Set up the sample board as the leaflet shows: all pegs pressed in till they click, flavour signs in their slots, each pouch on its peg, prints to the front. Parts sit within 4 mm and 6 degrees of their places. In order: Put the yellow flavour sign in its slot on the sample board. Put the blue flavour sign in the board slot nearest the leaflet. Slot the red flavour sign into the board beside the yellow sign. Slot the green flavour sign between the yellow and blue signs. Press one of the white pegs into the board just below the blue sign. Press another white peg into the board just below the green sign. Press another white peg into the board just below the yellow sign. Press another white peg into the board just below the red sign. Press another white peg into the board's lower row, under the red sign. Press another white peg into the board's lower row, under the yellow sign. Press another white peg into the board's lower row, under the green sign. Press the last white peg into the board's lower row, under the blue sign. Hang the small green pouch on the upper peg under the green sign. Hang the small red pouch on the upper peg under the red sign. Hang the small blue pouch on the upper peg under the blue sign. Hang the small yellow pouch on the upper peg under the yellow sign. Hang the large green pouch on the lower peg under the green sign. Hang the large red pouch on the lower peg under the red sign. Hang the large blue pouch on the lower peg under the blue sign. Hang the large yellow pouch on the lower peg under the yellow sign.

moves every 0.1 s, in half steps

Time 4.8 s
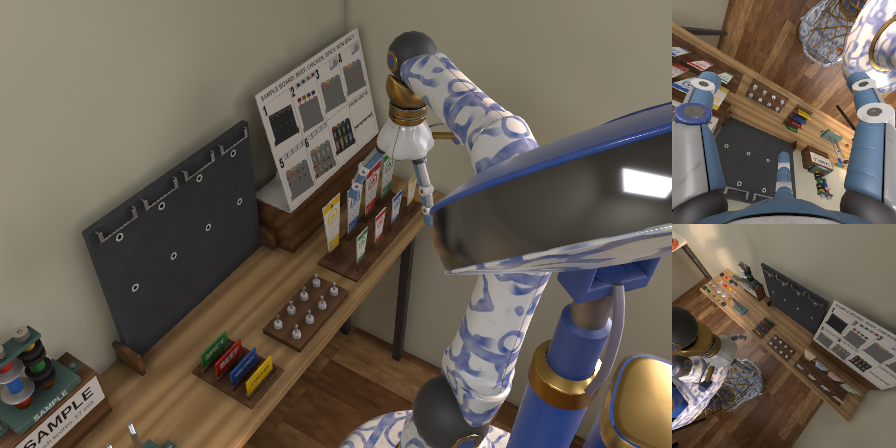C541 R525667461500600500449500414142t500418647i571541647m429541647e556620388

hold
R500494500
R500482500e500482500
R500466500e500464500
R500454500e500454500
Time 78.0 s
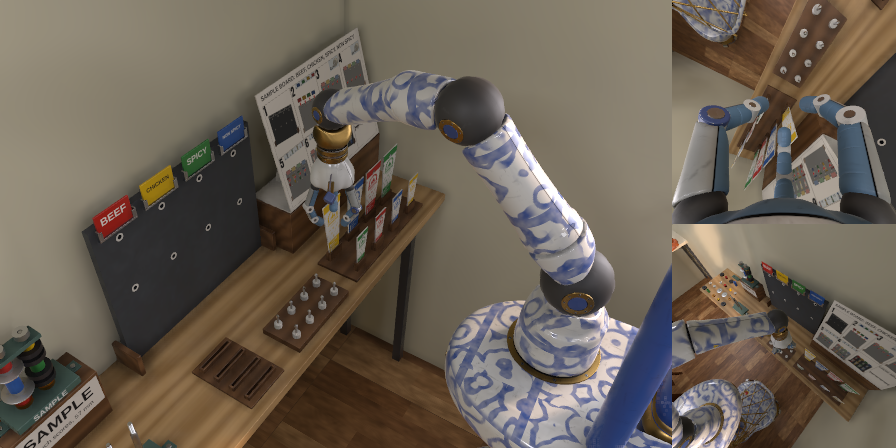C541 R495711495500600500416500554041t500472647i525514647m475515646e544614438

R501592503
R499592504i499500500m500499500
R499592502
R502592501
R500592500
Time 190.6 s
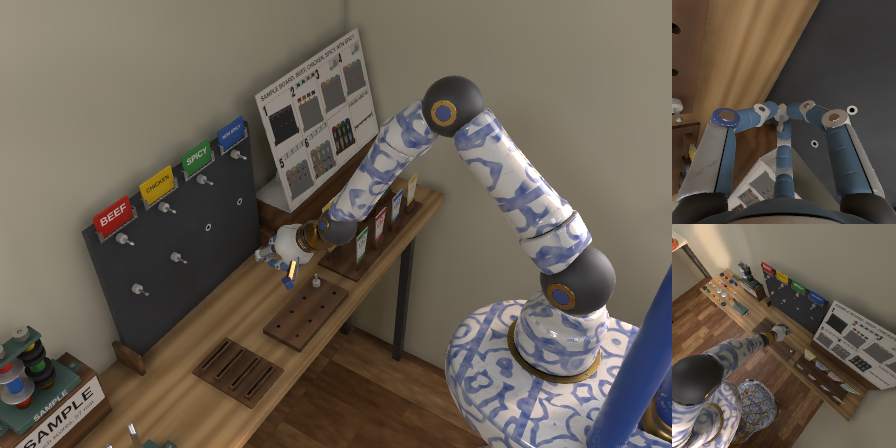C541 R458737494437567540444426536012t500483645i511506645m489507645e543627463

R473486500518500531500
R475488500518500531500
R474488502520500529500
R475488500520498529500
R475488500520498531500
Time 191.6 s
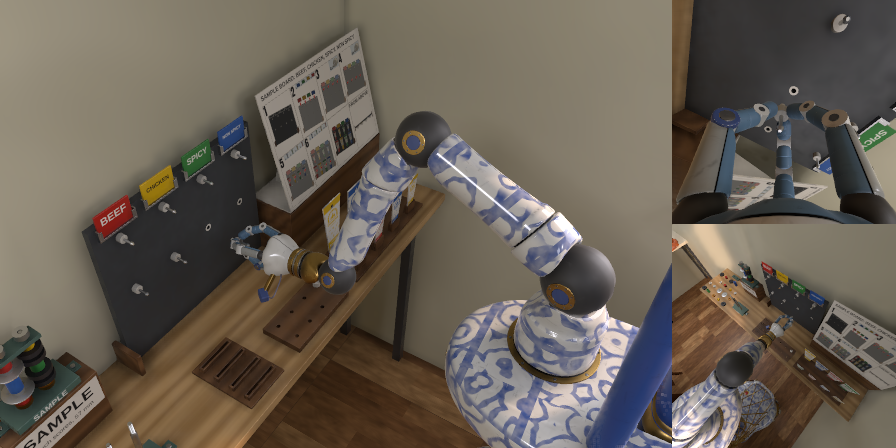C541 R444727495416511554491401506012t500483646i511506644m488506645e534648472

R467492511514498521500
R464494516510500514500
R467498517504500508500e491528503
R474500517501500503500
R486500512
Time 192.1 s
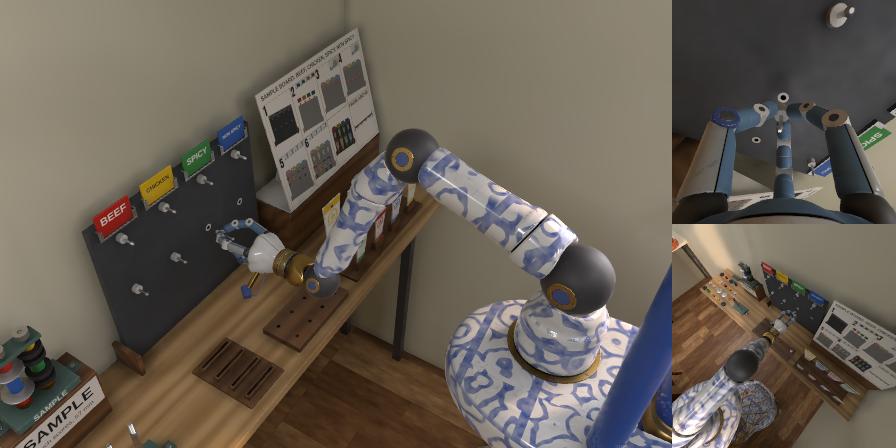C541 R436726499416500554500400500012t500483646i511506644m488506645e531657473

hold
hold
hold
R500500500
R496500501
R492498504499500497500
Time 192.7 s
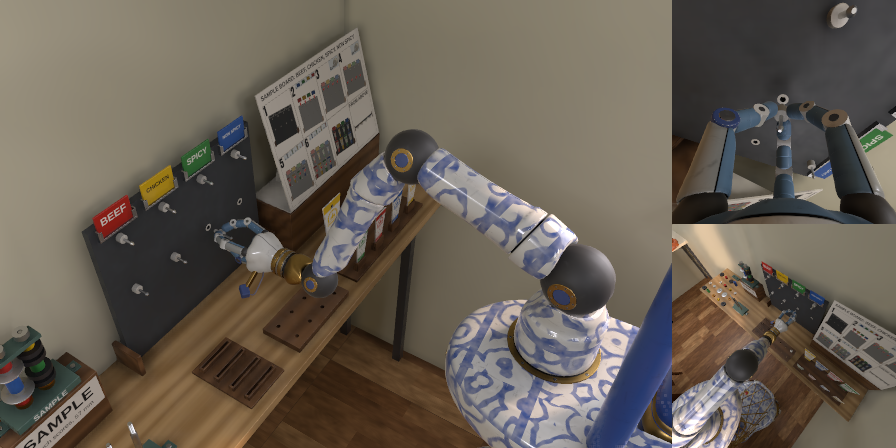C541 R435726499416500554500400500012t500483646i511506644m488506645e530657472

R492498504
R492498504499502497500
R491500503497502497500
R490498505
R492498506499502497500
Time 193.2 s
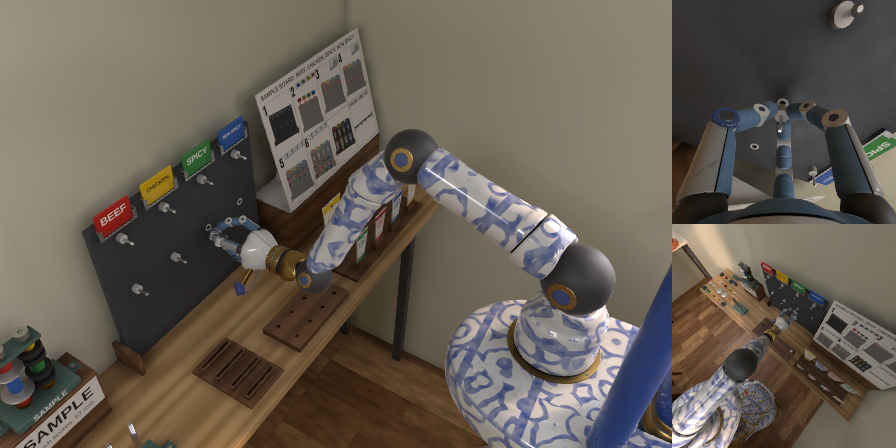C541 R433726500416503555498400502012t500483646i511506644m488506645e530656472

R492498504
R492498504
R492498506i492494495m509492494
R492500506
R492500504
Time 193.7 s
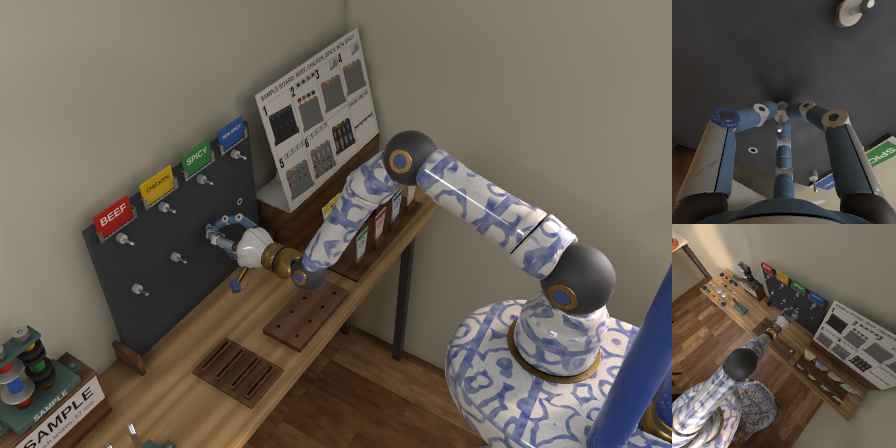C541 R431726502417504555497400502012t500483646i511505644m488506644e529657471

R492500504
R490500505
hold
Ri493495496m508492495
R500500500
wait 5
Rt500512494i490494494m511490493
R497500501t500513494i489493494
R495500503m512490492
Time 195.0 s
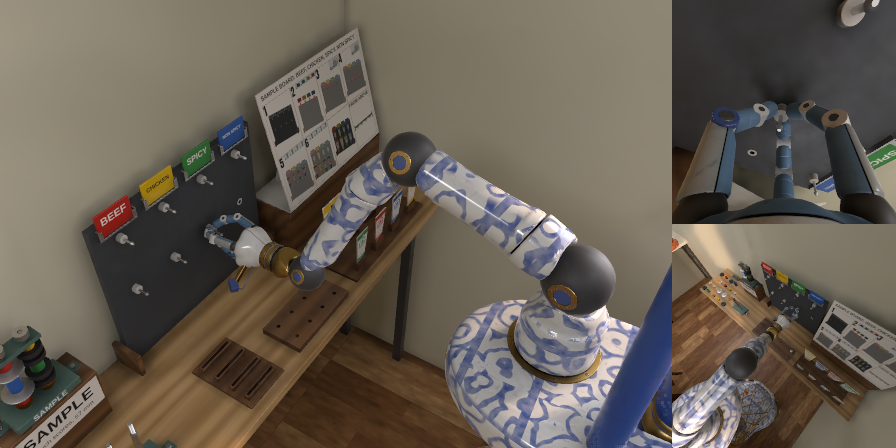C541 R430726502417504555497400502012t500483646i511505644m488506644e529657471

R494500505
R492500504
R492500506
R492500506
R489500507
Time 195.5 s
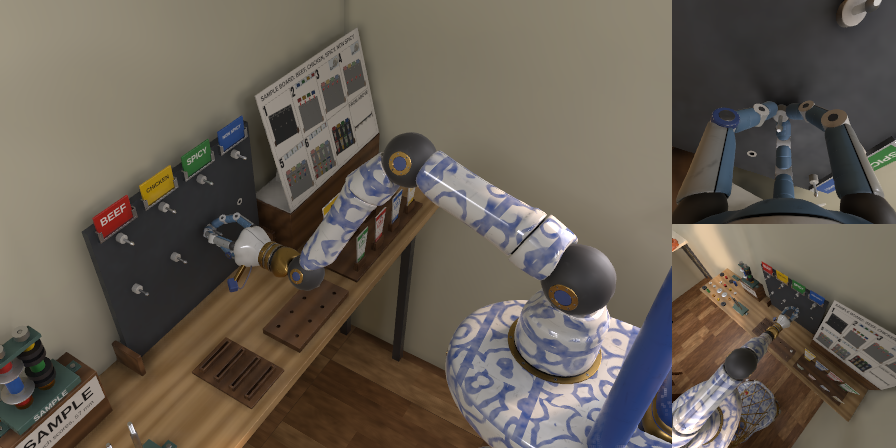C541 R429726502417504555497400502011t500483646i510505644m489506644e529658471

R489500507
R489500509
R489500507
R489500507
R489500507
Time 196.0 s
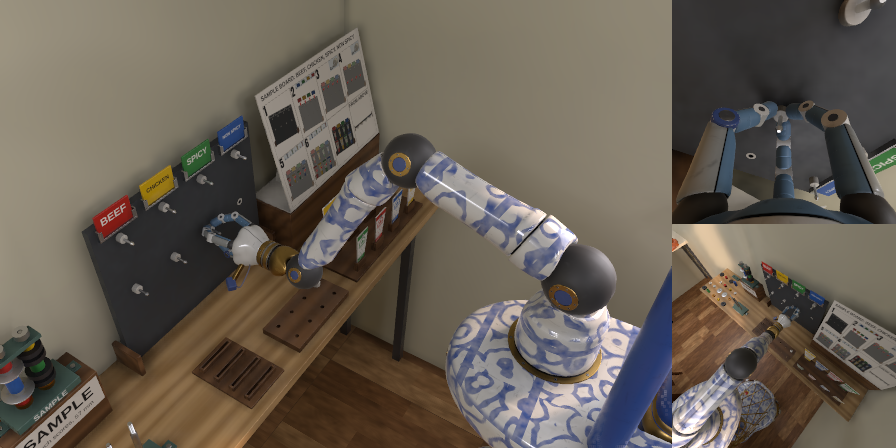C541 R428726503417504555497400502011t500483645i510505644m489506644e529658471

R487500508
hold
Rt500512495i487493493m513493493
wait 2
R492500506
R495500503
R497500501
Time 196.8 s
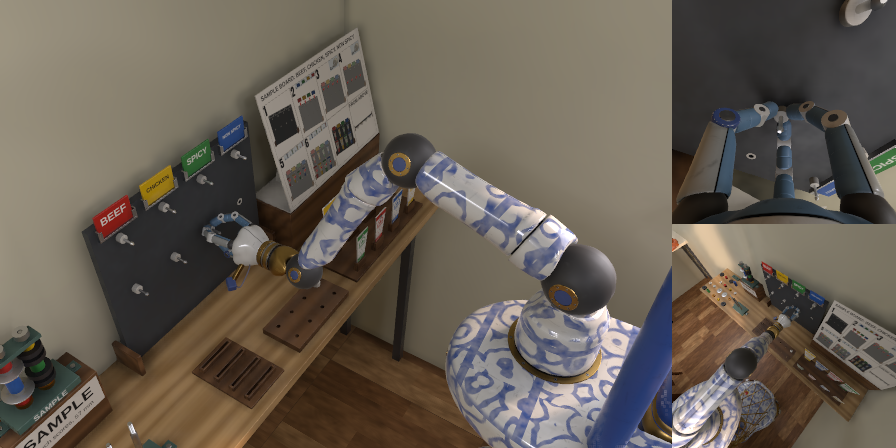C541 R428726503417504555497400502011t500484645i510506644m489507644e529658471

R501500498
R503500499
R504500499
hold
R503500499
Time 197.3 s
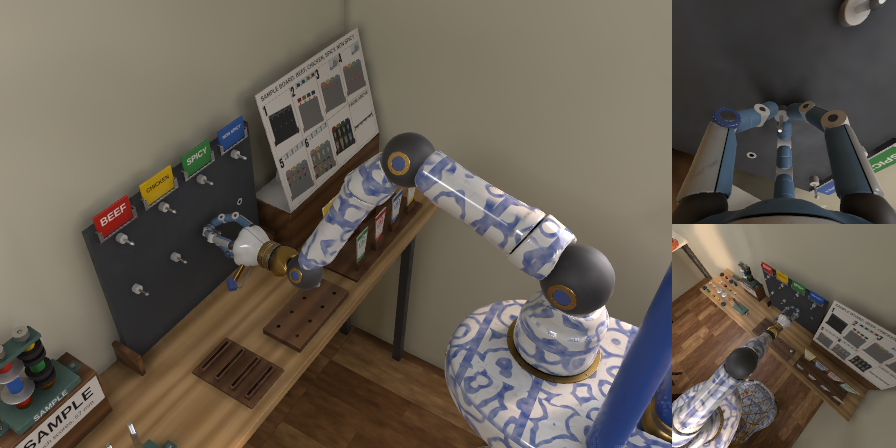C541 R429726503417504555497400502012t500484646i510506645m488507645e529658471

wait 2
Rt500506497i493496496m507496496
R501500498t500499500i499500500m501500500
Ri501500500m499500500
Rt500498500i502501500m499501500
R505502497t500498500m498501500
R510500495i502501500
R518500491m499500499
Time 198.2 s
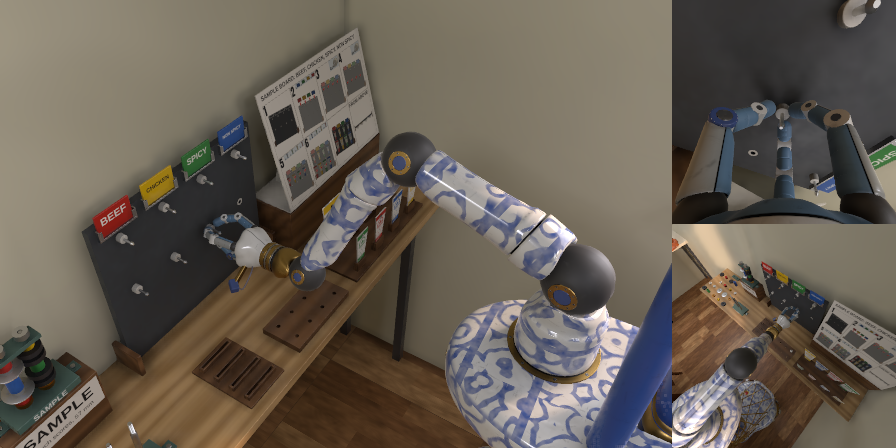C541 R430726502417504555497400502018t500480646i513508645m486509645e529657471

R523498486i504502500m499501500
R527498481t500499500i504502501m497501501
R527500479i504502501
R527502481i503502501m497501501
R521500486
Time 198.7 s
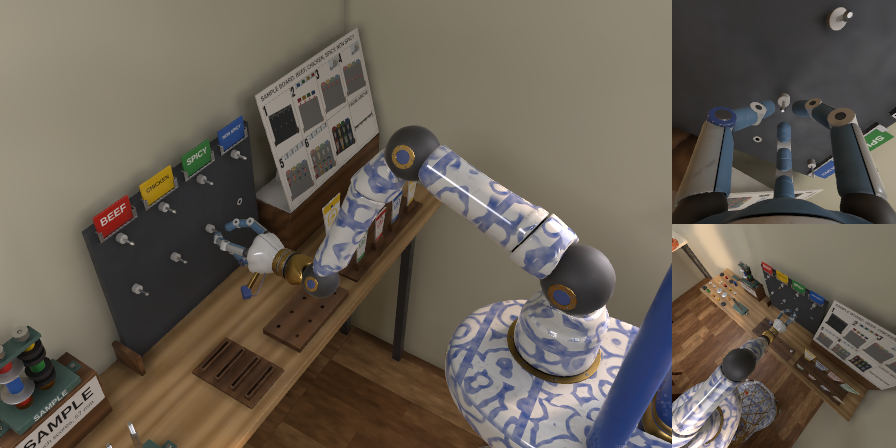C541 R437726497417504555497400502024t500479646i517510646m483510646e530654471

R513500492
Ri501500500
hold
hold
R511498493t500499500i501501500m499501500
R523498486t500498500i502501500m498501500
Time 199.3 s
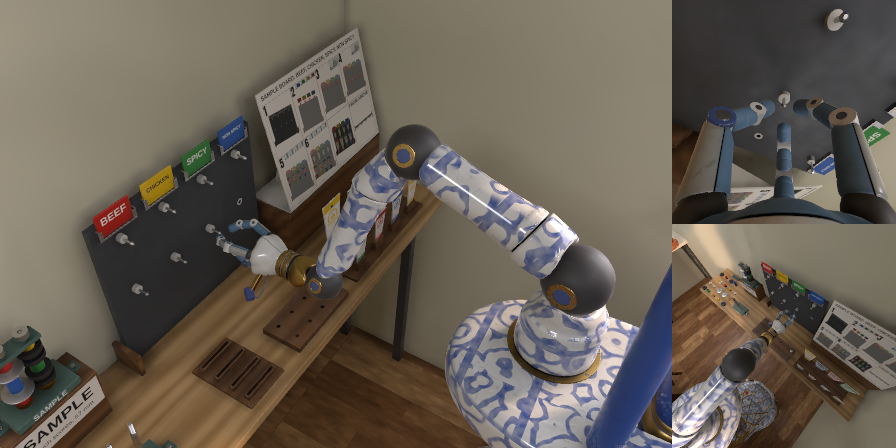C541 R439726496417504555497400502026t500479646i518510646m482510646e531653471

R535500484497500497500
R538506485493500489500t500498500
R537508495489500482500
R533512502484500476500t500498500i501501500m499501500e532454506
R532514506481500473500
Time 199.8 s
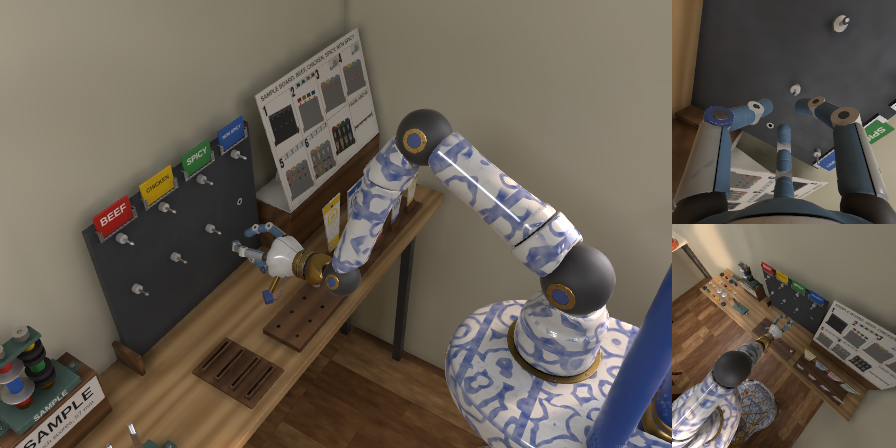C541 R448728494418518554485402510030t500476646i520511646m480511646e535645472

R531514508480500471500i502501500m498501500
R529512507480500471500
R529512509480500469500t500499500
R531514510480500469500
R531514510478500470500
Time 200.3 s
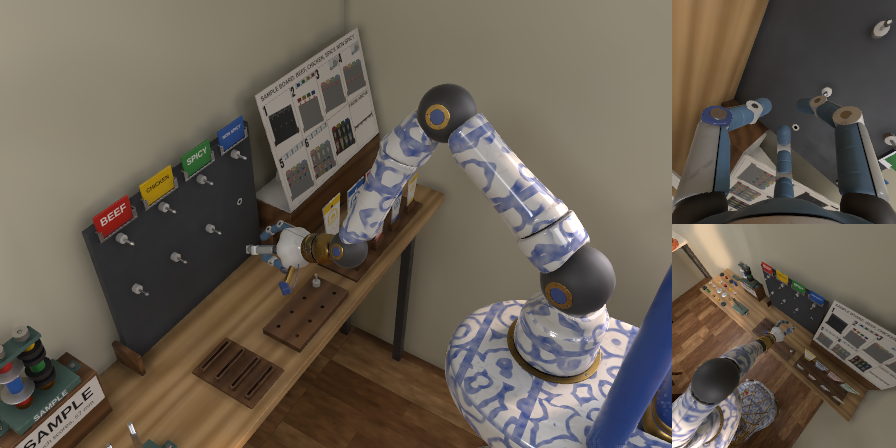C541 R457733496427548549460412526034t500475646i522512646m478512646e543633470

R529514509478500470500
R529512509480500469500
R529514507480500469500
R529514509480500471500
R531516510480500471500
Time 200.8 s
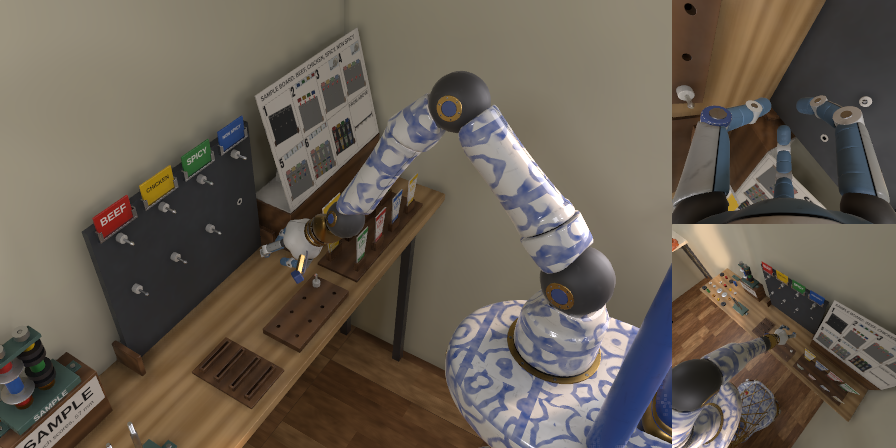C541 R465738498443573537439432540034t500474646i522512646m478512646e546625464

R531516510480500469500
R529514509480500471500
R525512508480500471500
R527514508480500471500
R527514508482500469500
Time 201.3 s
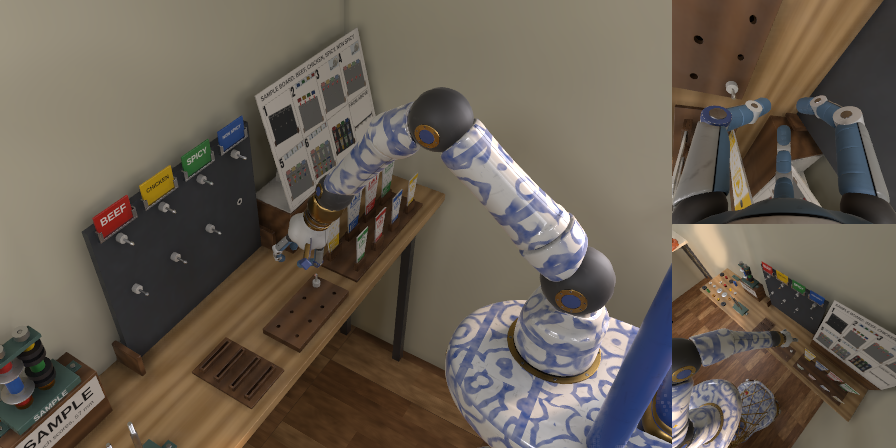C541 R473742500464591522424458549034t500474646i522512646m478512646e535625448

R531516510482500469500
R529518509480500469500e459542485
R527520508480500469500
R525524508482500469500
R524534510485500474500
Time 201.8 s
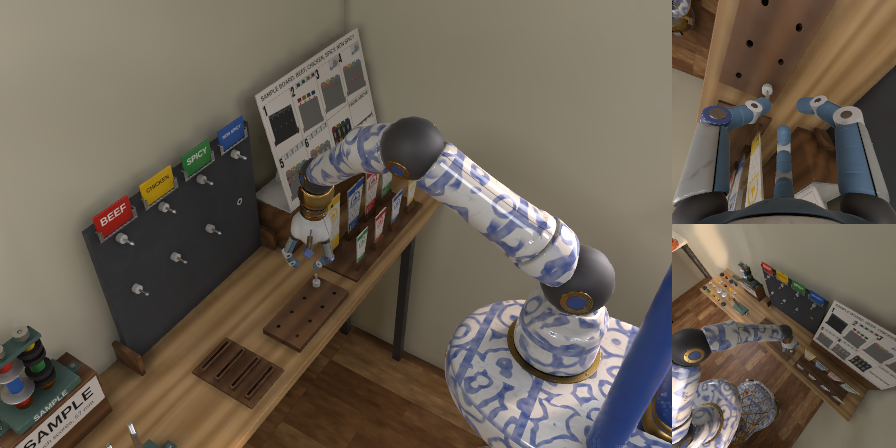C541 R481747501491599506416489554034t500474646i522512646m478512646e525636446

R522544509487500481500
R513556504493500489500
R506562502
R502554501
R500538500
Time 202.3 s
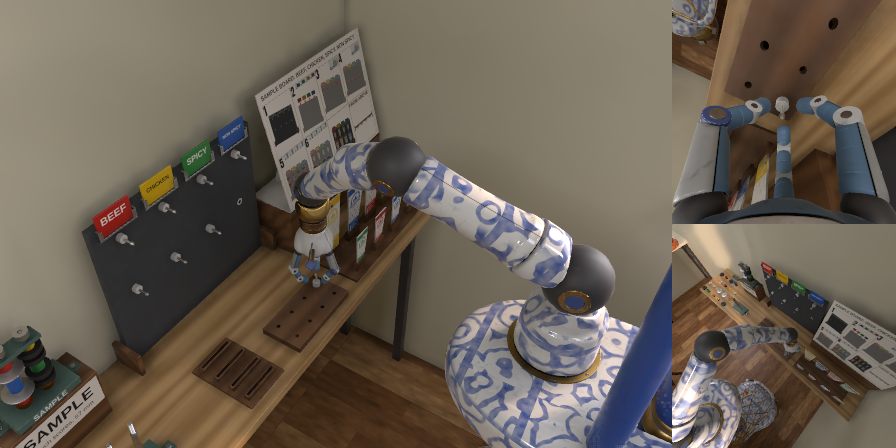C541 R484761502500600500416500554034t500474646i522512646m478512646e521647451

R500518500
R500506500
hold
hold
R501504498
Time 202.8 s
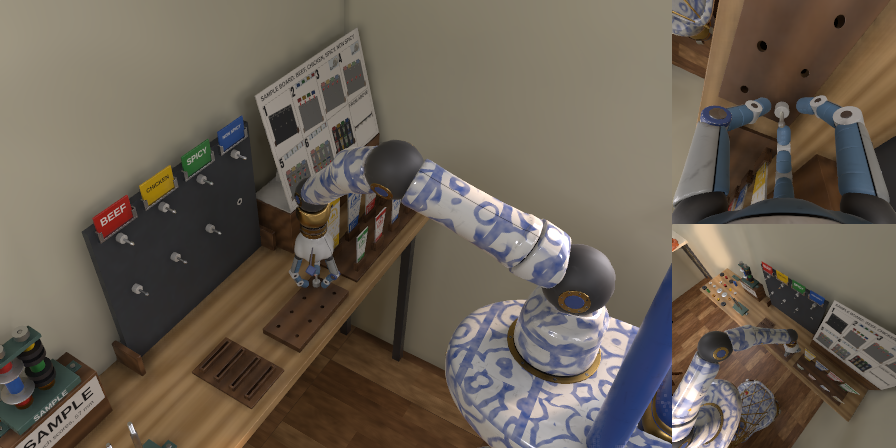C541 R484764503500600500416500554034t500474646i522512646m478512646e521649452

R503510499t500502500i498499500m502499500
Ri497499499m502499499
Rt500505498i493496497m507496497
R500500500t500499500i499500500m501500500
Rt500503499i496498499m504498499
Rt500499502i502501502m498502502
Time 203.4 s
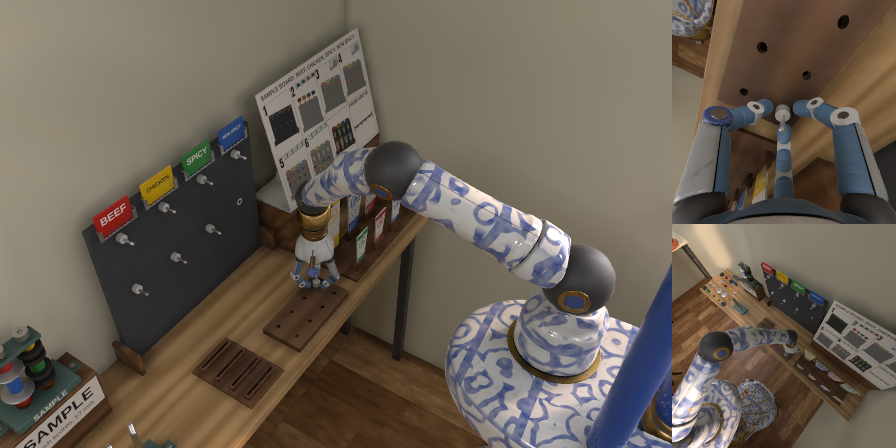C541 R484765502500600500416500554026t500478645i518510645m482510645e520650452

Rt500501500i499499500m501499500
Rt500504499i495497498m505497498
Rt500503501i498499501m502498501
Rt500503501i498499501m502499501
Rt500502501i499500502m501500502
Rt500504501i497498501m503498501
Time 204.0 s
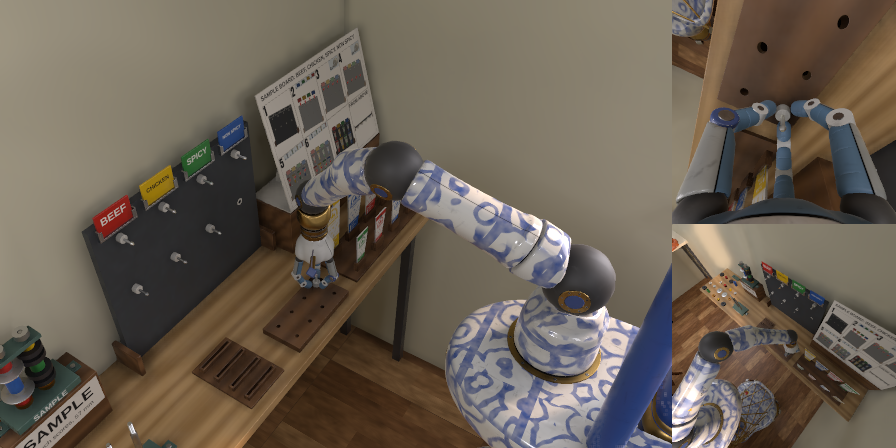C541 R484765502500600500416500554020t500481647i515509646m485509646e520650452

Rt500505500i496498500m504498500
Rt500505500i496497500m504497500
Rt500501500i497498500m503498500
Rt500505498i494496497m506497497
Rt500509495i489494493m511494493
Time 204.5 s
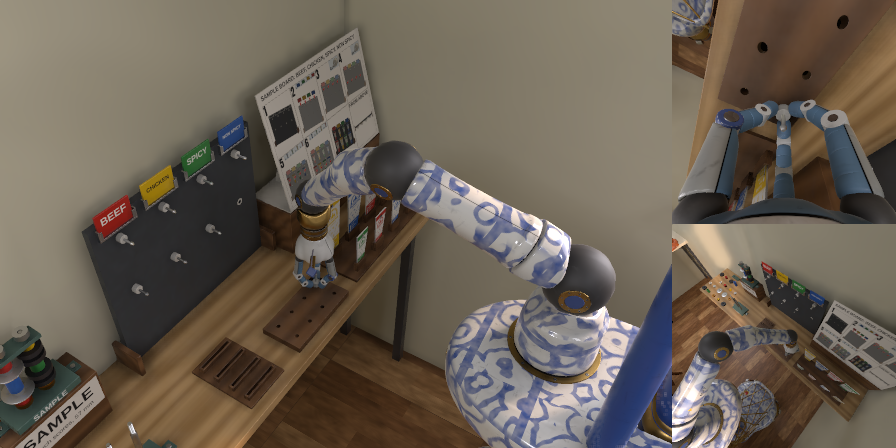C541 R484765502500600500416500554014t500484647i513507647m487507647e521649452

Rt500513493i486492491m514492491
Rt500512494
hold
Rt500511495
hold
R500498500
R500496500
R500492500
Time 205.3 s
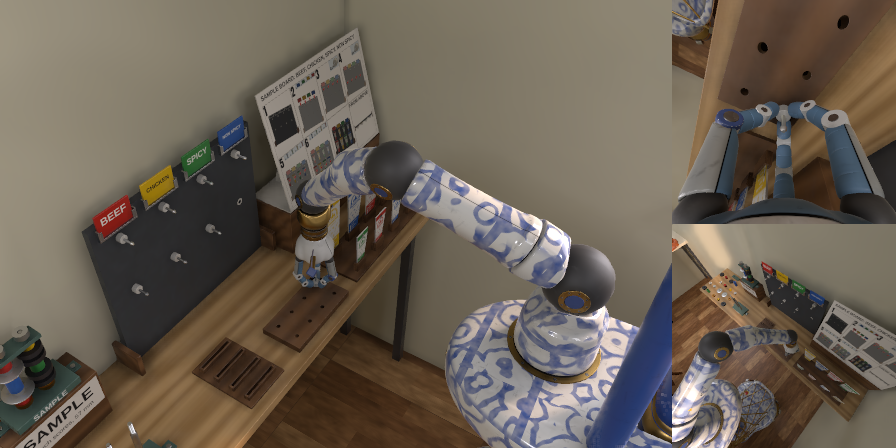C541 R484765502500600500416500554012t500485646i512507646m488507646e521649452

R500486500
R500480500
R500476500
R500472500
R500468500
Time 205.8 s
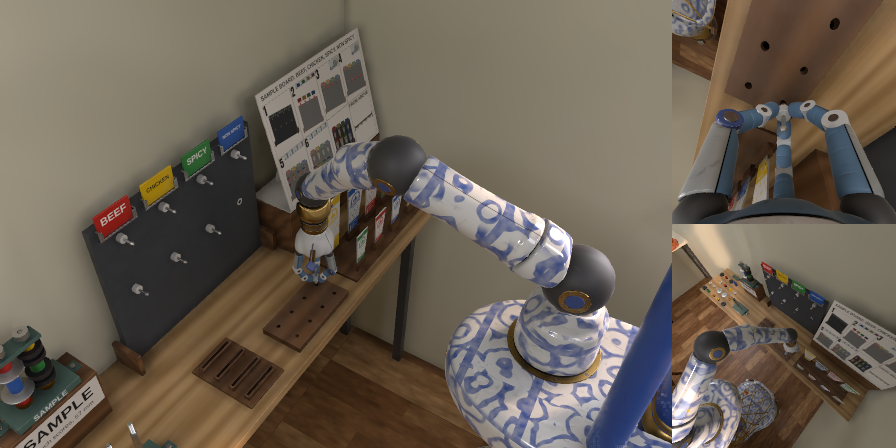C541 R484760502500600500416500554012t500485646i512507646m488507646e522646451

R500468500
R500468500
R497462501501500503500
R494458505504500508500
R490464505510500516500
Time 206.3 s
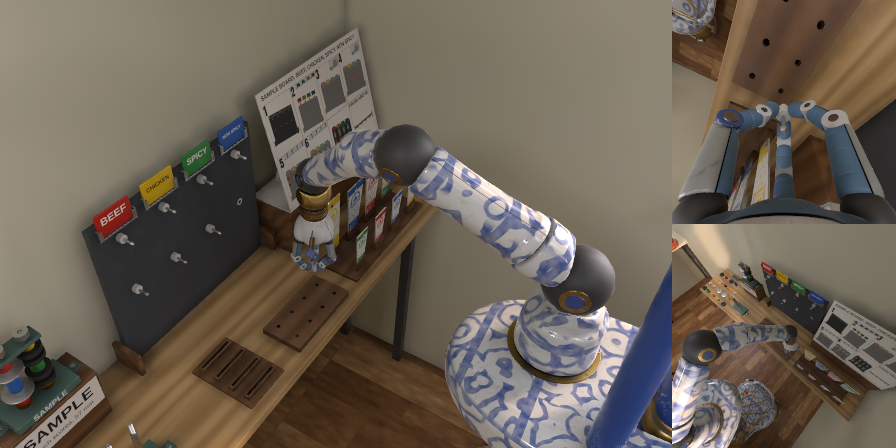C541 R484750503497600502416497554012t500485646i512507646m488507646e524639449

R486474506516500524500
R485480508519500527500
R482482509518500529500e527464500
R482484511518500529500
R484486512518500529500
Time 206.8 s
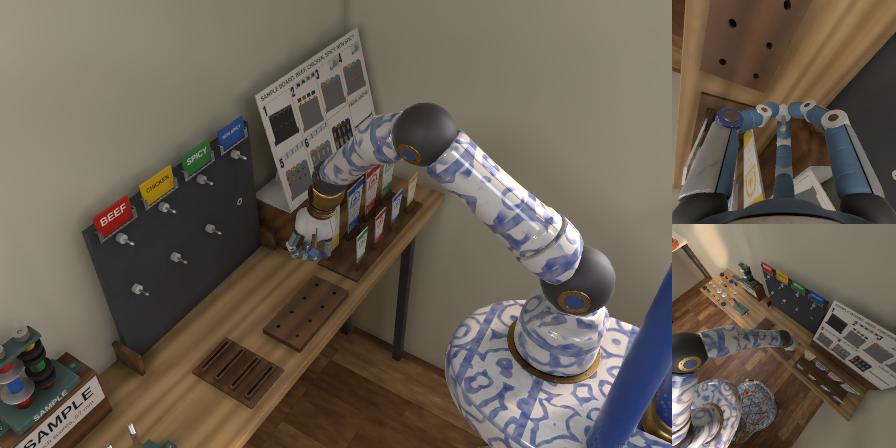C541 R478745505473595517420469551012t500485646i512507646m488507646e532629448

R484486510518500529500
R484486510518500529500
R484486510519500527500
R484484512519500527500
R480480510518500531500
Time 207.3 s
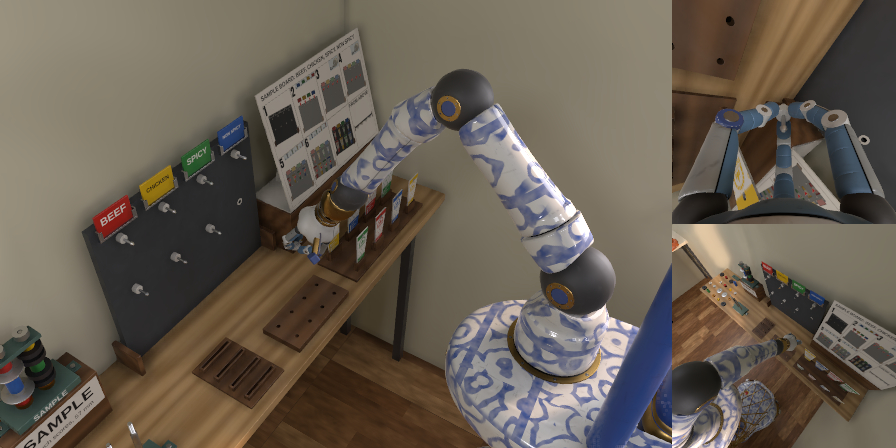C541 R474741508452582532431443544012t500485646i512507646m488507646e549625468

R477478512519498533500
R477478512519498533500
R477482512518498531500
R478486510518500531500e538560558
R478486510519500533500
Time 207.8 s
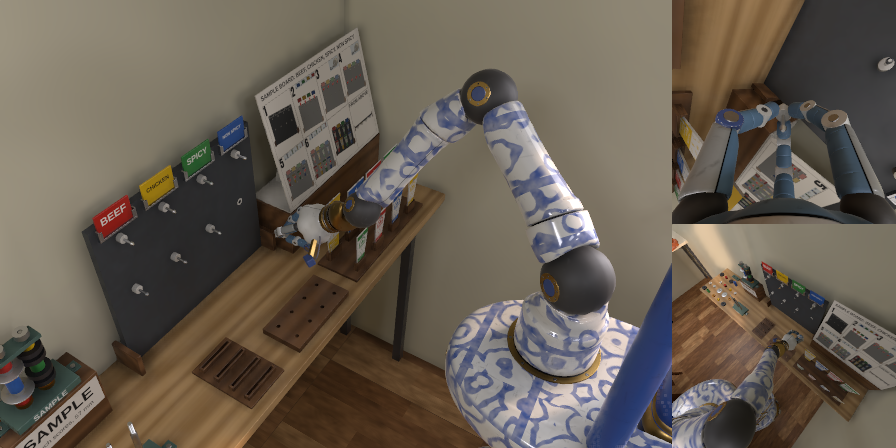C541 R468736512433560544449420532012t500485646i512507646m488507646e564637487

R480486510519498533500
R480486510518498531500
R480488510518500531500
R480488510520500531500
R480488510520498531500
